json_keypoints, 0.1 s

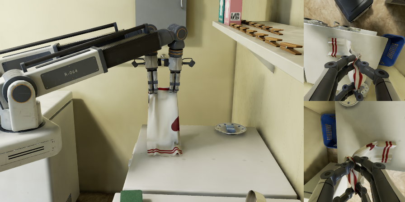R 667 -271 222, 6 13 -99, -61 -78 -13, 0, tips 0 -8 146, 12 5 147, -12 4 147. L 597 -218 219, -3 -13 -99, 61 78 -12, 0, tips 0 10 146, 12 -4 147, -12 -4 147. Camera -296 -1256 575, 62 73 -28, 76 -65 -1
{"right": {"points": [660.5, -286.2, 341.1, 673.3, -263.4, 223.6, 661.0, -278.9, 220.9], "thumb": [0.0, -8.5, 145.7], "index": [11.5, 4.9, 146.5], "middle": [-11.5, 4.2, 147.0]}, "left": {"points": [601.0, -202.8, 337.5, 603.0, -210.4, 217.3, 590.8, -226.0, 219.7], "thumb": [0.0, 9.8, 146.1], "index": [11.5, -4.4, 147.5], "middle": [-11.5, -4.3, 147.1]}}

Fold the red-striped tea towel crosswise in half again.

{"right": {"points": [671.0, -279.4, 385.6, 683.4, -257.9, 267.8, 671.1, -273.5, 265.4], "thumb": [0.0, 0.1, 142.1], "index": [11.5, -1.7, 144.5], "middle": [-11.5, -1.9, 144.3]}, "left": {"points": [608.1, -196.0, 380.8, 613.5, -204.9, 260.9, 601.2, -220.5, 263.1], "thumb": [0.0, 0.1, 142.1], "index": [11.5, 3.6, 144.2], "middle": [-11.5, 1.9, 143.8]}}
